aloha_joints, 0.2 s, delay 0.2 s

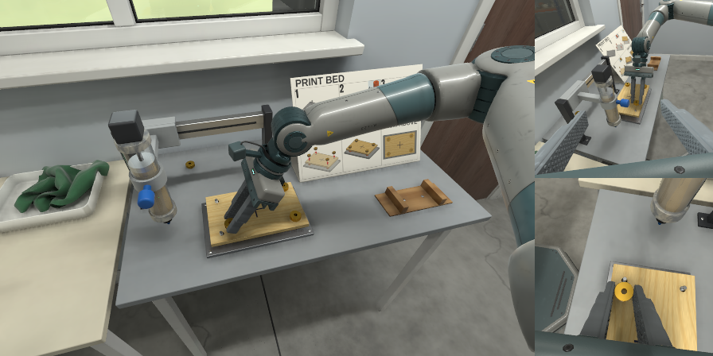R joints 97 38 -107 120 -86 46 -12, 507 -28 81, -1 50 -87, 100 1 0, 27. L joints 23 66 30 129 -55 83 -10, 402 311 391, 37 -82 -44, -91 -41 0, 110. Torso joints 604. Base. Head -14 44. Camera 134 -18 573, 70 -17 -70, -24 -97 0
[0.404, 1.154, 0.516, 2.259, -0.953, 1.442, -0.173, 0.86, 1.685, 0.658, -1.876, 2.096, -1.507, 0.804, -0.205, 0.21, 0.604, 0.000, 0.000, 0.000, -0.243, 0.767]

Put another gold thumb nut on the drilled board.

[0.404, 1.154, 0.516, 2.260, -0.953, 1.441, -0.173, 0.86, 1.679, 0.624, -1.873, 2.085, -1.525, 0.799, -0.172, 0.14, 0.604, 0.000, 0.000, 0.000, -0.242, 0.766]
